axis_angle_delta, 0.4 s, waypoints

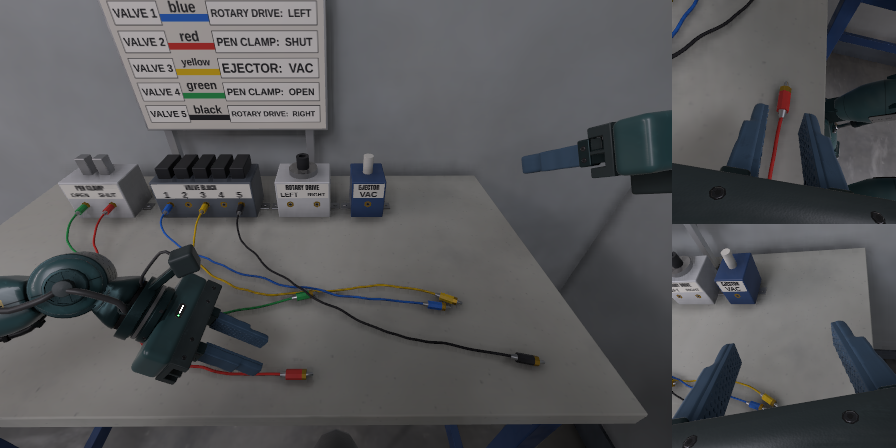R 453 -271 1117, 79 22 -57, 27 -96 1, 75. L 325 106 909, -2 -78 -62, -100 2 0, 27. Base. Head 0 38. Camera 116 0 1283, 79 0 -62, 0 -100 0

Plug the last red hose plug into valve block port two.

right position: 0.0 0.0 0.0
left position: -0.3 -3.9 -4.0; rotation: 0.01 0.45 0.89 1.1
base: 0.0 0.0 0.0
